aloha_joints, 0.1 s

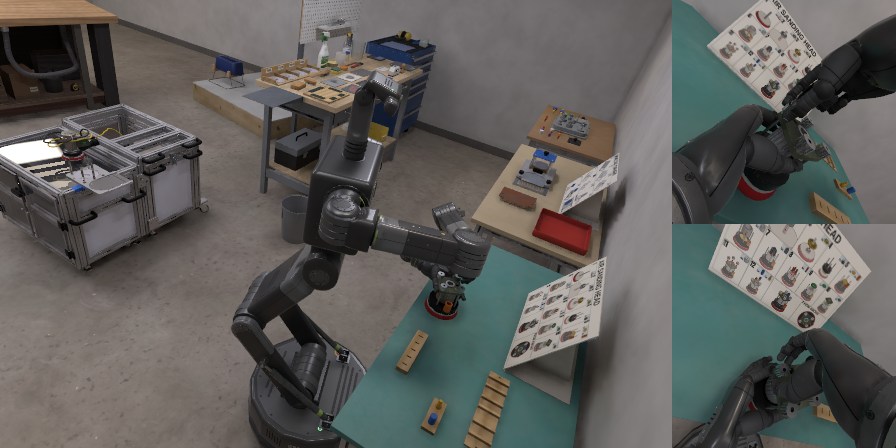R joints 89 1 -104 100 -123 99 -52, 407 53 945, -1 0 -100, 90 -44 0, 30, tips 15 24 124, 24 69 125, 6 70 125, -10 40 66, -22 39 60. L joints -10 21 -24 108 93 -16 8, 380 20 896, 16 -98 -8, -99 -16 0, 58, tips 20 -15 128, 26 -90 128, 2 -87 130, -13 -118 118, -31 -109 100. Torso joints 347. Base. Camera 105 -1127 1840, -9 82 -56, 97 21 14
[-0.166, 0.369, -0.422, 1.879, 1.618, -0.277, 0.145, 0.61, 0.020, -0.015, 0.128, 0.026, -0.090, 0.128, 0.002, -0.087, 0.130, -0.013, -0.118, 0.118, -0.031, -0.109, 0.100, 1.555, 0.014, -1.821, 1.753, -2.151, 1.727, -0.911, 0.31, 0.015, 0.024, 0.124, 0.024, 0.069, 0.125, 0.006, 0.070, 0.125, -0.010, 0.040, 0.066, -0.022, 0.039, 0.060, 0.347, 0.000, 0.000, 0.000]

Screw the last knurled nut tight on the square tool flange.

[-0.168, 0.366, -0.423, 1.881, 1.613, -0.271, 0.142, 0.45, 0.020, -0.049, 0.123, 0.025, -0.076, 0.129, 0.003, -0.073, 0.129, -0.013, -0.119, 0.118, -0.031, -0.110, 0.098, 1.559, 0.029, -1.826, 1.776, -2.166, 1.705, -0.928, 0.31, 0.015, 0.024, 0.124, 0.023, 0.069, 0.125, 0.006, 0.070, 0.125, -0.010, 0.040, 0.066, -0.021, 0.039, 0.059, 0.347, 0.000, 0.000, 0.000]
